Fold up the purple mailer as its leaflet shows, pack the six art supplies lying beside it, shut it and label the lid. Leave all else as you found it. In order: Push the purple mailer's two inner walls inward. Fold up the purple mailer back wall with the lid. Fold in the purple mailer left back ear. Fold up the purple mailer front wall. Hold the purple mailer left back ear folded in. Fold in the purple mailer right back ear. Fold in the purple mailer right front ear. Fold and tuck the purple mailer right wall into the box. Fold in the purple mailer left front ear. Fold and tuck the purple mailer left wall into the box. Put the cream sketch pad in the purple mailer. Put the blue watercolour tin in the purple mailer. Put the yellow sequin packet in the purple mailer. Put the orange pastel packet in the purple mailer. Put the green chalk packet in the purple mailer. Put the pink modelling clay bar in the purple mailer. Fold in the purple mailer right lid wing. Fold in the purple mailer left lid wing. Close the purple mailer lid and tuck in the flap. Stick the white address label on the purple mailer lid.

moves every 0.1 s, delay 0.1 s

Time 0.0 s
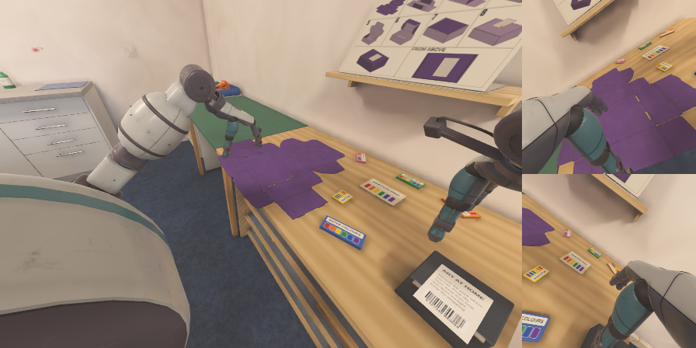C536 R596566311500600500581500559119t521487652i530630654m506630655e627566209 L485574397500600500419500441119t521513652i530370654m506370654e382585340 E554536

hold
R500499500 L500498500
R500495500e499496500 L500495500e501497500
R500490500e498491500 L500490500e501492500
R500485500e498486499 L500485500e500487500
R499482499e497483499 L500482500e500483500
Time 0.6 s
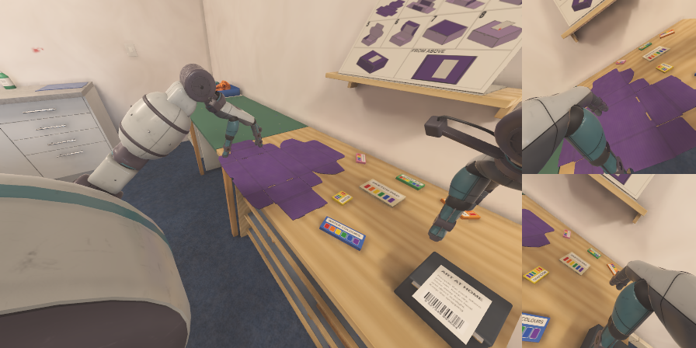C536 R596566311500600500581500559119t521487652i530630654m506630655e627566209 L485573397500600500419500441119t521513652i530370654m506370654e382585341 E554536

R500477500e496480499 L500478500e500480500
R500473500e496477500 L500474500e500477501
R500471500e496477501 L500471500e500475503
R500472500500500499500e496478501 L500472500e500476502
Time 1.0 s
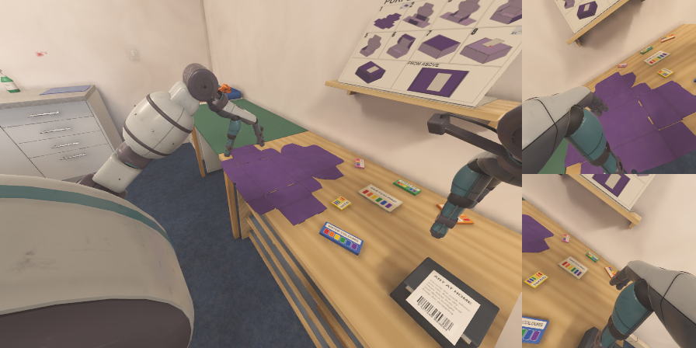C536 R598565312500600500581500559119t521487652i530630654m506630655e628567211 L487573399500600500419500441119t521513652i530370654m506370654e384586342 E554536

R500474500e496478500 L500474500e500477501
R500474500e497477500 L500475500500500500500e500477500
R500474500e497477499 L500475500e500477500
R500475500e497478499 L500475500e500477500
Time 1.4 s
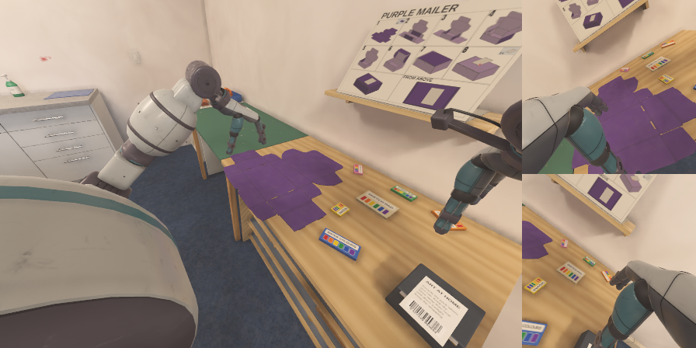C536 R600563314501600500581499559119t521487652i530630654m506630655e628567212 L489572400500600500419500441119t521513652i530370654m506370654e386585345 E554536

R500476500e496479499 L500475500e500478500
R500475500e496478499 L500475500500500499500e500477500
R500474500e496478500 L500475500e500477500
R500476500e496479499 L500476500e500478500
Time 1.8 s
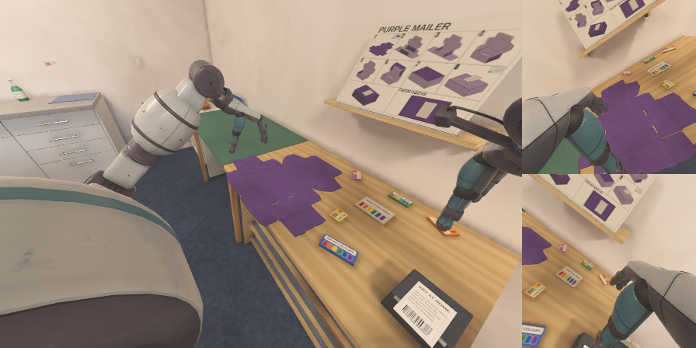C536 R602563315501600500581499559119t521487652i530630654m506630655e628568214 L490571401501600500419501441119t521513652i530370654m506370654e389586346 E554536

R499477500501500500500e495480499 L500477500501500500500e500478500
R500477500e495480499 L500476500e500477500
R500476500e495479499 L500477499e500478500
R500476500e495479499 L500477500e501478500
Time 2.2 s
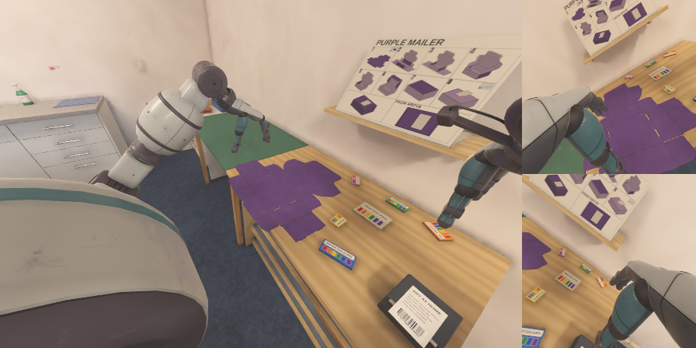C536 R604563317501600501581499559119t521487652i530630654m506630655e629570215 L493572403501600501419501441119t521513652i530370654m506370654e391587348 E554536

R500478500500500499500e494479498 L500479500e500479499
R500477500e494478497 L500476500e500477499
R500477500e493477496 L500476500e500477499
R499476499e492477496 L499476500e499476498
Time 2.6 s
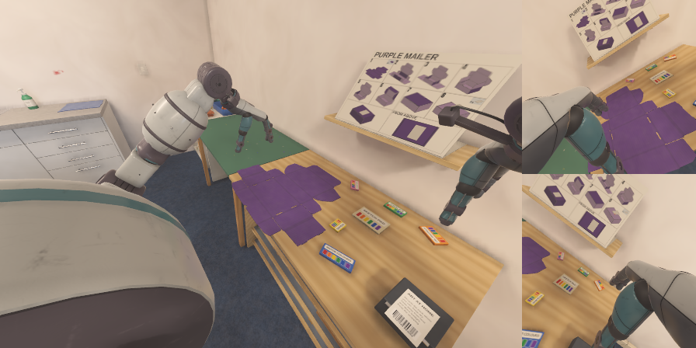C536 R607564319502600501581498559119t521487652i530630654m506630655e630571216 L496573405501600501419501441119t521513652i530370654m506370654e394588350 E554536

R499475499e491476496 L499476500e499476498
R499475500e490476495 L500476500500500499500e498475498
R500477500e490476494 L500476500e498475497
R500479500e489477493 L500478499e498476497
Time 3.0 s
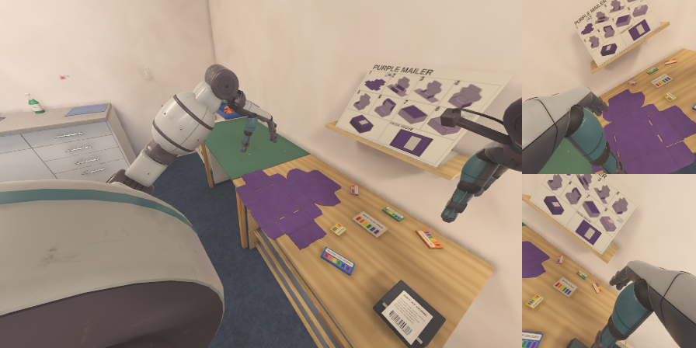C536 R611566322502600501581498559119t521487652i530630654m506630655e631573219 L500574409501600501419502441119t521513652i530370654m506370654e398590353 E554536

R500479500e487478493 L500479499e498476498
R500480500e485479493 L500480500e498475498
R500484500e484481491 L500483500500500501500e497476497
R500490500e483483489 L500488500e497479496
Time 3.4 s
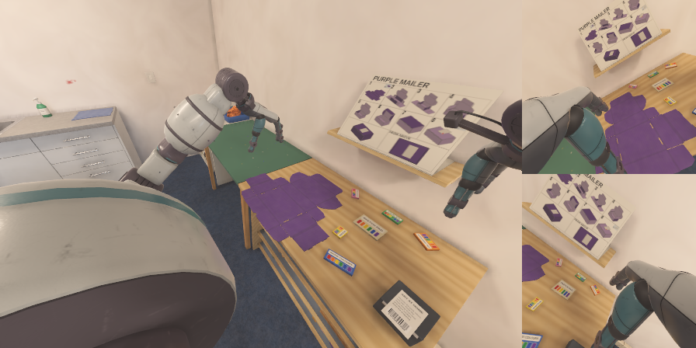C536 R620569328501600501581498559119t521487652i530630654m506630655e632575221 L509577415502600501419502441119t521513652i530370654m506370654e405590358 E554536

R500496501500500501500e485492493 L500494501e497485497
R501501501e489502498 L501499501500500501500
R501506501499500501500e494509502 L501504500499500501500
hold
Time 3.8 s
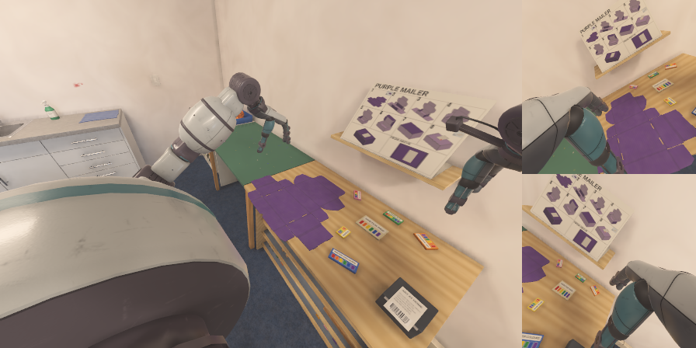C536 R626574334500600500581500559119t521487652i530630654m506630655e635579224 L515581420500600500419500441119t521513652i530370654m506370654e411591362 E554536

R501496500
R500496499
hold
hold
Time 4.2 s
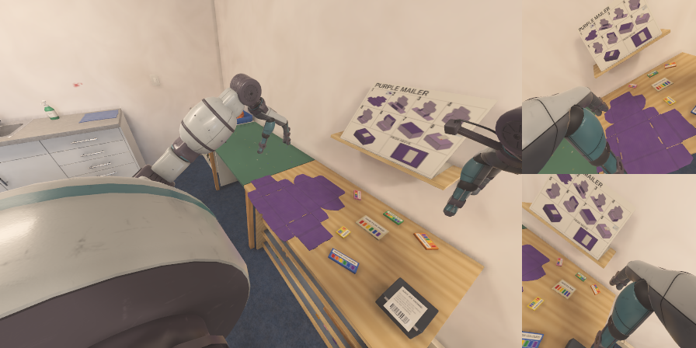C536 R626575333500600500581500559119t521487652i530630654m506630655e634580224 L515582419500600500419500441119t521513652i530370654m506370654e411591362 E554536

B500501500
B500503500
B500505499
B500508499
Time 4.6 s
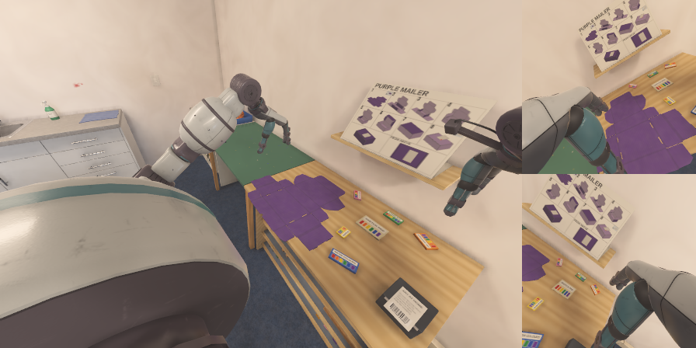C536 R626574333500600500581500559119t521487652i530630654m506630655e634580224 L515582419500600500419500441119t521513652i530370654m506370654e410591362 E554536

B500510499
B500512499
R499499501 B500514499
B500517499
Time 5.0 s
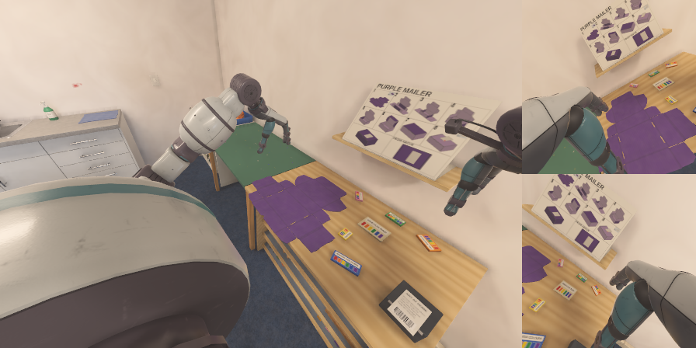C536 R626574333500600500581500559119t521487652i530630654m506630655e633580225 L515582419500600500419500441119t521513652i530370654m506370654e410591363 E554536

B500519499
B500521498
L499500501 B500523498
B499526497
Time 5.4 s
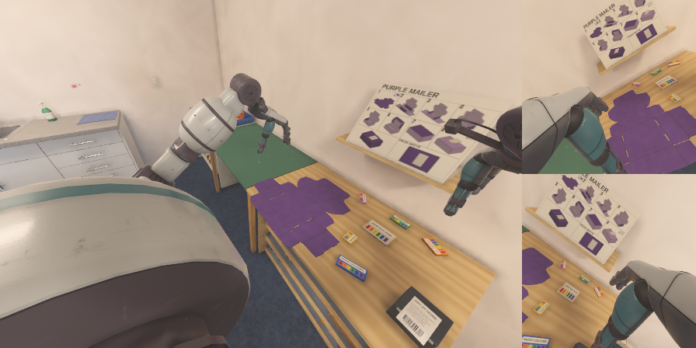C536 R626574333500600500581500559119t521487652i530630654m506630655e634580224 L515582419500600500419500441119t521513652i530370654m506370654e411591362 E554536

B499527497
B500529497
B500531498
B500533498
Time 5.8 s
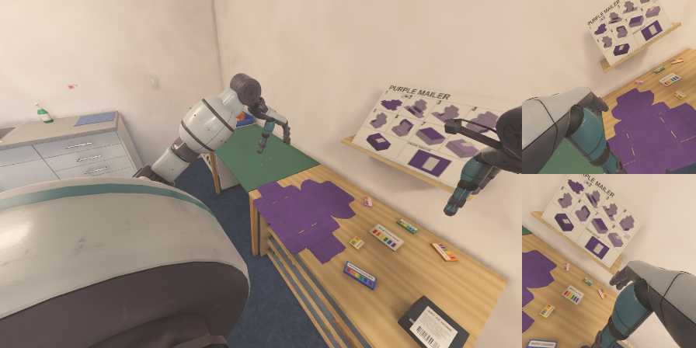C536 R626574333500600500581500559119t521487652i530630654m506630655e634580224 L515582419500600500419500441119t521513652i530370654m506370654e411591362 E554536

B500534497
B500535497
B500536497
B499538497
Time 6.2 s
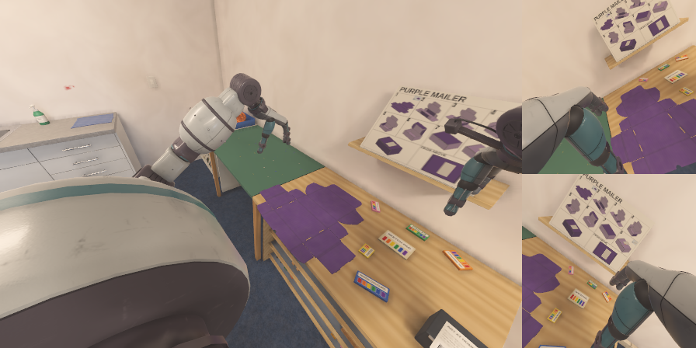C536 R626574333500600500581500559119t521487652i530630654m506630655e634580224 L515582419500600500419500441119t521513652i530370654m506370654e411591362 E554536

B499539496
B500541496
B500541496
B500542496
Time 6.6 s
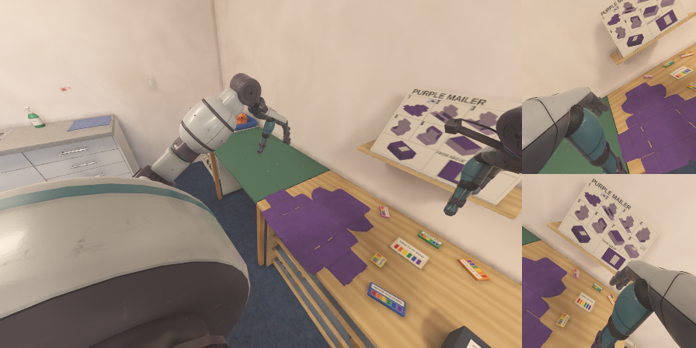C536 R626574333500600500581500559119t521487652i530630654m506630655e633580226 L515581419500600500419500441119t521513652i530370654m506370654e410591364 E554536

B500542496
B500543496
B500544497
B499544496
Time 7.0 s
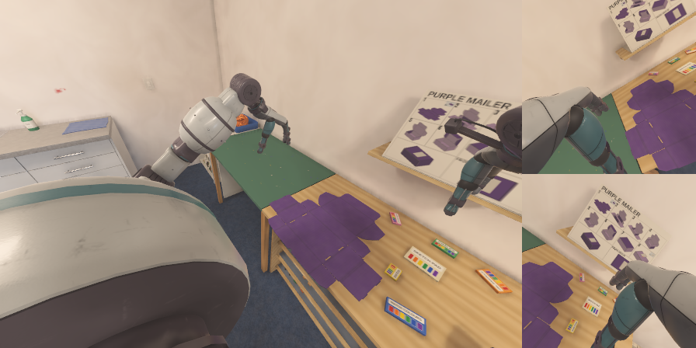C536 R626574333500600500581500559119t521487652i530630654m506630655e634580224 L515581419500600500419500441119t521513652i530370654m506370654e411591362 E554536

B499544496
B500544496
B500544497
B500544496
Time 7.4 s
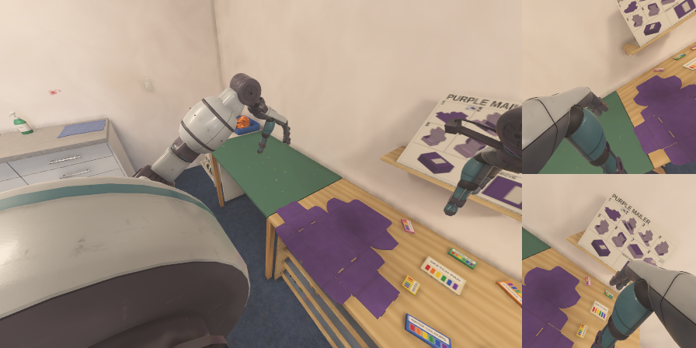C536 R626574333500600500581500559119t521487652i530630654m506630655e634580224 L515582419500600500419500441119t521513652i530370654m506370654e411591362 E554536

B500544496
B500543496
B499542497
B499542496
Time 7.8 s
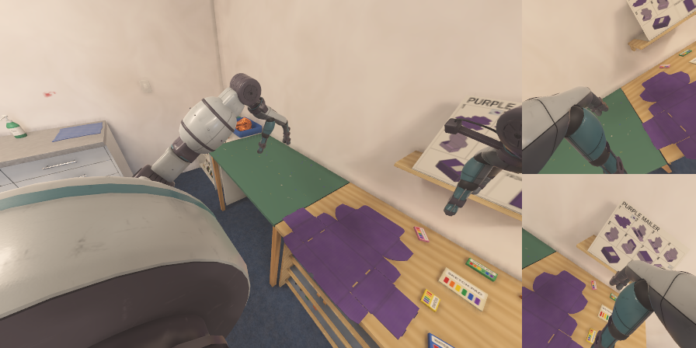C536 R626574333500600500581500559119t521487652i530630654m506630655e634580224 L515582419500600500419500441119t521513652i530370654m506370654e411591362 E554536

B500541496
B500540496
B500539497
B500538497
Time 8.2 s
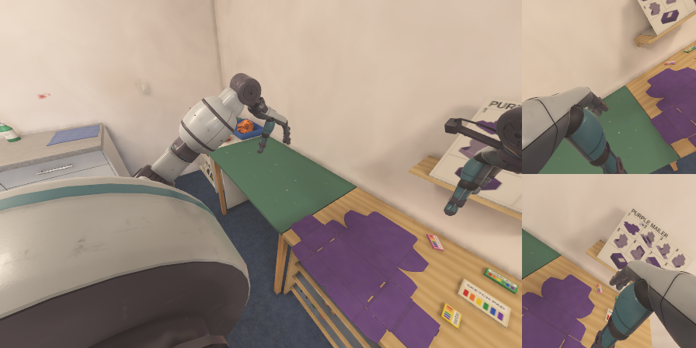C536 R626574333500600500581500559119t521487652i530630654m506630655e633580225 L515581419500600500419500441119t521513652i530370654m506370654e410591363 E554536

B500536497
B500535497
B499533497
B499532497
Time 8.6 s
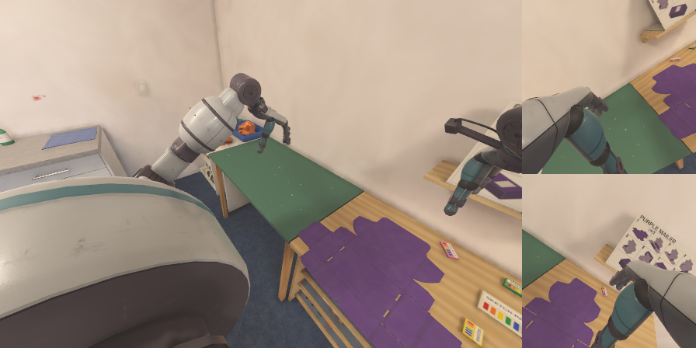C536 R626574333500600500581500559119t521487652i530630654m506630655e634580224 L515582419500600500419500441119t521513652i530370654m506370654e411591362 E554536

B500530497
B500528498
B500526498
B500524498
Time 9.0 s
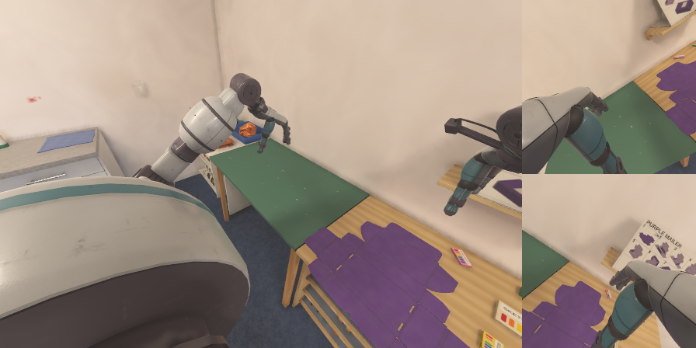C536 R626574333500600500581500559119t521487652i530630654m506630655e634580224 L515581419500600500419500441119t521513652i530370654m506370654e411591362 E554536

B500523498
B500520498
B500518498
B500516498
